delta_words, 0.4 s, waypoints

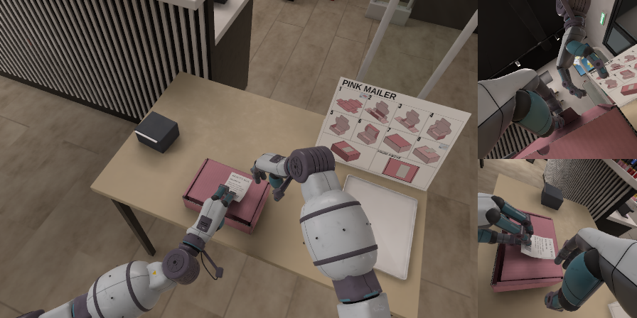R 115 851 474, 5 100 -7, -58 8 81, 62, tips 21 16 153, 30 99 155, 6 99 155. L -6 886 456, 36 50 79, -21 87 -45, 0, tips 22 -50 152, 30 -66 154, 6 -65 155. Base. Camera 993, 2 83 56, 100 -3 0

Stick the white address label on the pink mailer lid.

R away 1 close 1t500501500i500500500m500500500 L down 1 tipaway 0t500490497i499506498m501504498 B500500500
